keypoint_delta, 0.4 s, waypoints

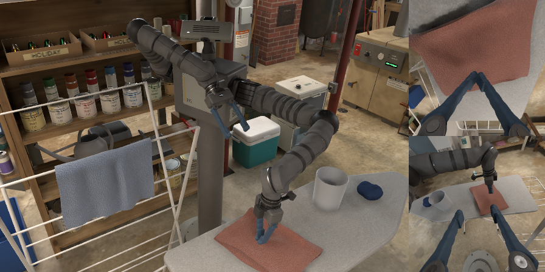R 116 634 1050, 45 63 -63, -83 3 -56, 70. L 191 895 773, -8 100 -3, 34 0 -94, 0. Camera 1832, 0 53 85, 100 0 0

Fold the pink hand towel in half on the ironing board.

R500500500500500500500500500 L472533500499501500499501500
